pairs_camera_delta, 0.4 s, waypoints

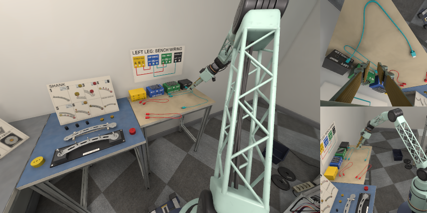R 290 -174 1088, -50 47 73, -49 54 -68, 31. Base. Camera 614, 0 -81 -59

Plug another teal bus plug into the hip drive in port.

position x=-21 y=+75 z=-99 rotation rx=-2.8 ry=-21.8 rz=-20.0 | base forward=+0 left=+0 turn_left=+0.0
